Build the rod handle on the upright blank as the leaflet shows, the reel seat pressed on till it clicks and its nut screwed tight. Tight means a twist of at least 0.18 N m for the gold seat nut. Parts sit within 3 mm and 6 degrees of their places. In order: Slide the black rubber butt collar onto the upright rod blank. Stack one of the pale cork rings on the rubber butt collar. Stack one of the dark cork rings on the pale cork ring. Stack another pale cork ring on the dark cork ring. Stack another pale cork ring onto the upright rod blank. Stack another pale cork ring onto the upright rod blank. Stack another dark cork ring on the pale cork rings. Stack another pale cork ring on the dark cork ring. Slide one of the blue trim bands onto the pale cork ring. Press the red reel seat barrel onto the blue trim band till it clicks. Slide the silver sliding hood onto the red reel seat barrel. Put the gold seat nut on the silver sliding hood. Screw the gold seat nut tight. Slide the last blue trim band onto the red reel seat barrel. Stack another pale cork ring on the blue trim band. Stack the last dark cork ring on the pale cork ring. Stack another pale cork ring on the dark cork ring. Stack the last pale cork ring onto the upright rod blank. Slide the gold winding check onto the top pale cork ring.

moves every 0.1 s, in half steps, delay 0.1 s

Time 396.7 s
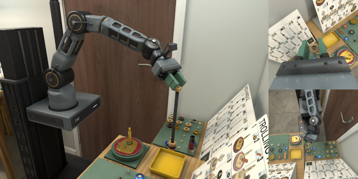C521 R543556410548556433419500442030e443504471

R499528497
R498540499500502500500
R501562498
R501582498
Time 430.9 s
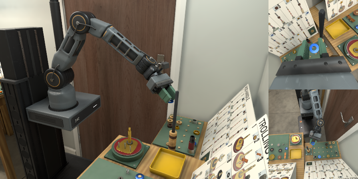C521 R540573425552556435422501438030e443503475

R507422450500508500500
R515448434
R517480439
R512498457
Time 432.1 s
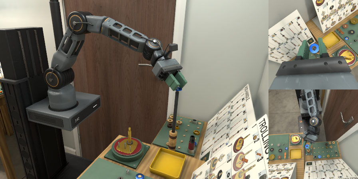C521 R543557409548556432418501443030e443504471

hold
hold
R498510499
R498522499
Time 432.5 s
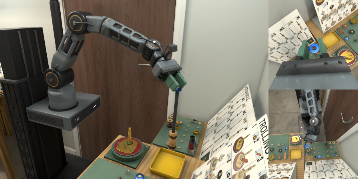C521 R543557409548556432418501443030e443504471

R498542499
R497566501
R499588502
R500602500
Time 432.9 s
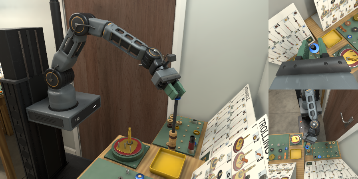C521 R543568409548556432418501443030e445506470

R501610503
R501608503
R501600503
R501588503500498500500
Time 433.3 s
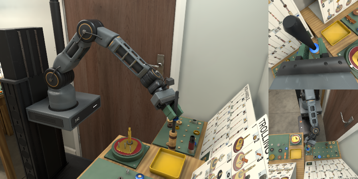C521 R543591409547556432418500443030e454512467

R500564500
R500540500502500501514
R500518500500500500510
R500506500500500500500
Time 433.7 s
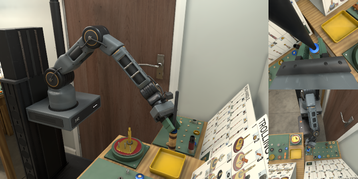C521 R543603409547556432418500443030e459518465

hold
hold
hold
hold
hold
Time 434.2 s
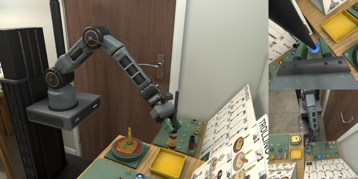C521 R543603409548556432418500443040e460519465

hold
R488500514
R473504531
R458506557
R453514573500500500495
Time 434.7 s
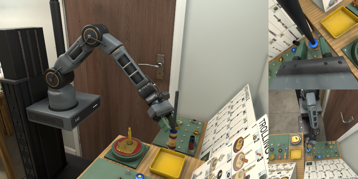C521 R539604414548556432418500443040e459517466

R479526570500496500500
R514538552500494500500
R554552522500492500500
R580554500500490500500
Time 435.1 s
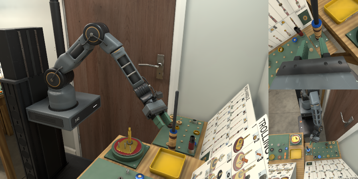C521 R538610427550556434420500440035e459516472

R589554491500490500500
R584546493500490500500
R565536495500492500500
R545524495500494500500
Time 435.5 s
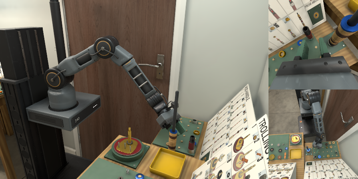C521 R555621425554556437424500435035e470530470

R522512496
hold
hold
hold
R507510495
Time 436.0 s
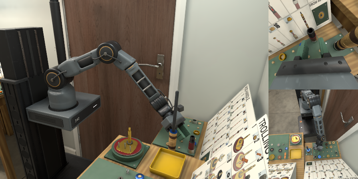C521 R559623425555556438425500434035e473536469

R514522485
R521530475
R524528470
R524520474
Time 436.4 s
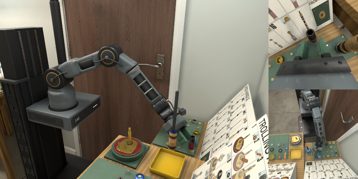C521 R562627422555556438425500434035e475541467

R521508479
R513500488
hold
hold
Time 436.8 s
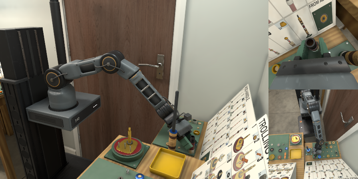C521 R566629417555556438425500434035e477547465

R500500500500500500465
hold
hold
hold
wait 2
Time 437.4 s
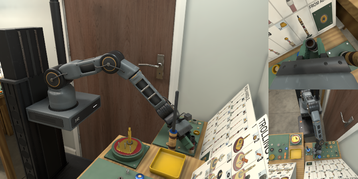C521 R567629417555556438425500434024e477547465

hold
hold
R501484498
R501466498
R502444501
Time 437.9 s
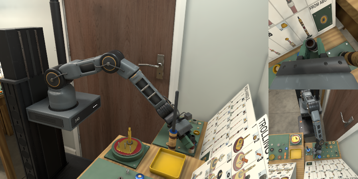C521 R567627417555556438425500434024e476546465

R502434505
R504418511
R502406514
R498398517500502500500
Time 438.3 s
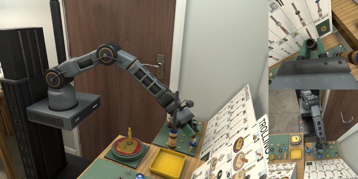C521 R567612418555556438425500433024e473537467

R493396514
R483398512500504500500
R473398509500506500500
R466400505500506500500
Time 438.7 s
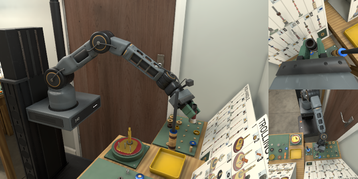C521 R565590421554556437424500435024e466524470

R461402503500506500500
R458402499500506500500
R457402496500506500500
R453406490500508500500
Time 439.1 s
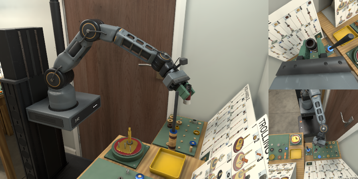C521 R556569422552556435421500438024e455512473

R451414482499508502500
R452436462501506503500
R456458445500504500500
R469482446
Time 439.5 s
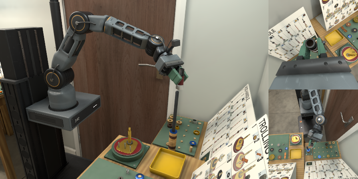C521 R546553417548556433419500442024e444504474

R481498462500502500500
R494502481
hold
hold
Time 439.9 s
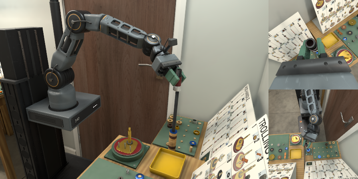C521 R543552410548556432418500443024e442503471

R500500500
R501502498
R502508501
R504518502
R502532501
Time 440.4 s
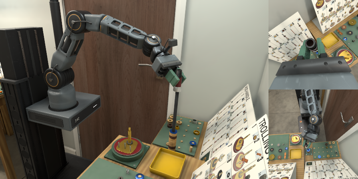C521 R543553410548556432418500443024e442503471

R501546498
R500568500
R502586501
R502600501
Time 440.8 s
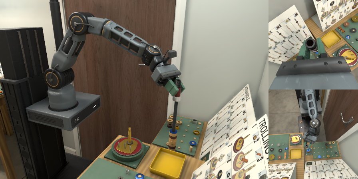C521 R543565410548556432418500443024e444505470

R501600503
R499584502
R500562500
R500544500
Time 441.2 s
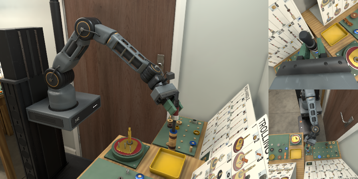C521 R543584410548556432418500443024e451510468

R502536501
R502536501
R502544501
R503544499
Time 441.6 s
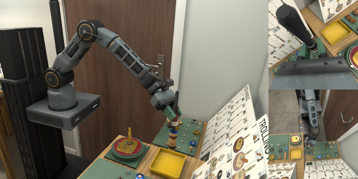C521 R543590410548555432418500443024e454513467

R504542500
R504542500
R504538500
R504528500
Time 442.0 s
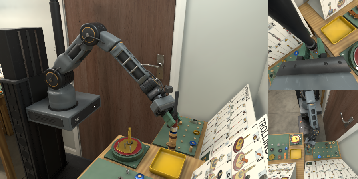C521 R543597410548555432418500443024e457516466

hold
hold
R502506501
R502498501502498501515
R502496501
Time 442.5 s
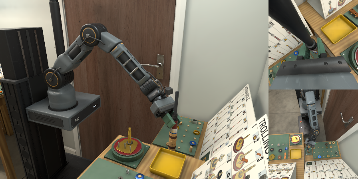C521 R543597410548555432418500443024e457516466

hold
R502496501
hold
hold
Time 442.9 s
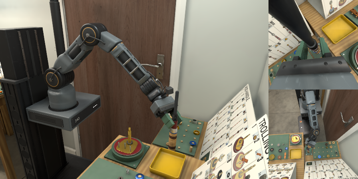C521 R543597410548556432418500442039e457516466

R499500502
R491504513
R483508530
R483514552500496500504
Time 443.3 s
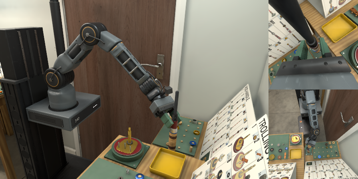C521 R542597412548556432418500442039e457515466

R493520568500492500500
R523524579499484502500
R551526581499476502500
R567528580500474500497
